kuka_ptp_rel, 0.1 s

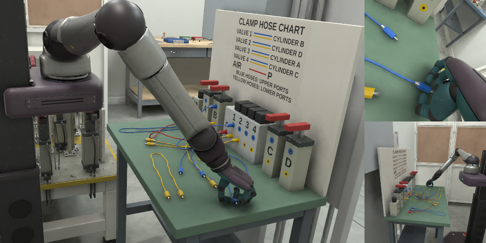R joints 84 78 40 96 31 -18 -86, 426 -382 858, 0 0 -100, 87 -49 0, 12, tips 18 28 106, 18 65 107, 6 44 66, -10 42 58, -22 41 52. Torso joints 846. Base. Camera -162 -1027 1393, 49 81 -33, 86 -50 7

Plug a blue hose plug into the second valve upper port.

GRIP(12.1)
SET_index({index_x 0.6, index_y -1.0, index_z 0.7})
SET_middle({middle_x 0.0, middle_y -0.8, middle_z 3.5})
SET_little({little_x 0.1, little_y 1.0, little_z 1.5})
